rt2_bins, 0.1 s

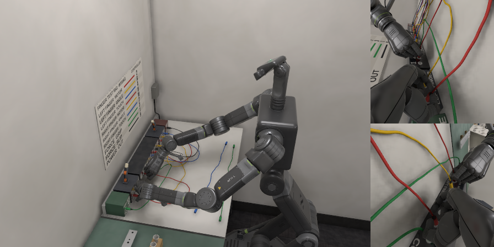R 634 17 32, 62 -14 -78, 0 98 -17, 7, tips 20 30 105, 19 61 108, 6 44 65, -10 41 57, -22 39 52. L 635 194 30, 61 -4 -79, 0 100 -5, 1, tips 18 -34 106, 19 -56 107, 6 -43 73, -10 -41 66, -21 -39 59. Base. Camera 80 1436 1296, 20 -83 -53, -97 -22 -1

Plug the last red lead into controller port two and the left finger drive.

0 128 128 128 128 128 128 234 128 128 128 128 128 128 128 128 130 128 128 129 128 128 129 129 128 128 128 128 128 255 128 127 128 128 129 127 128 128 128 128 128 128 128 128 128 128 128 128
